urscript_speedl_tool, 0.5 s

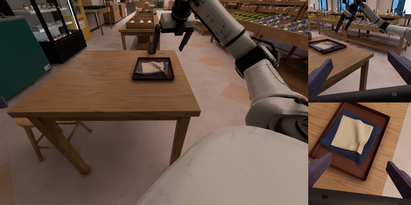R 68 189 636, -15 84 52, 96 0 27, 128. L -298 160 152, 78 10 61, 62 -21 -76, 128. Camera 354, 0 64 77, 100 0 0

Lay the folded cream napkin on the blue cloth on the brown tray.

halt
